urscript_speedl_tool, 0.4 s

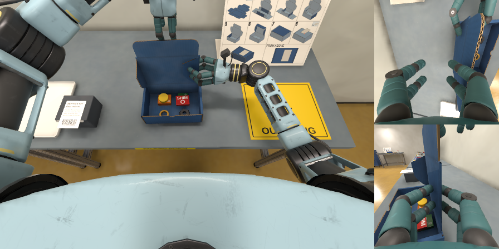R 19 446 413, -97 14 21, 21 0 98, 5, tips 18 -13 130, 19 8 129, -19 11 129, -19 -9 129. L -59 326 463, 0 98 21, 0 21 -98, 41, tips 19 29 132, 19 -29 131, -19 -29 131, -19 29 131. Base. Head 0 66. Camera 1417, 0 91 40, 100 0 0

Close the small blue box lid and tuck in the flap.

speedl(in_tool([-0.009, 0.006, 0.000, 0.00, 0.00, 0.00]), a=5) # right
rq_move(238) # right
set_thumb([0.002, -0.009, 0.004]) # right
set_index([0.000, 0.020, 0.009]) # right
set_middle([0.000, 0.024, 0.012]) # right
set_ring([0.000, -0.013, 0.007]) # right
speedl(in_tool([-0.020, 0.104, -0.015, -0.01, -0.02, -0.10]), a=5) # left
rq_move(162) # left
set_thumb([0.000, 0.000, 0.000]) # left
set_index([0.000, 0.000, 0.000]) # left
set_middle([0.000, 0.000, 0.000]) # left
set_ring([0.000, 0.000, 0.000]) # left
set_base([0.000, 0.000, 0.000])
set_head([0.00, 0.00])
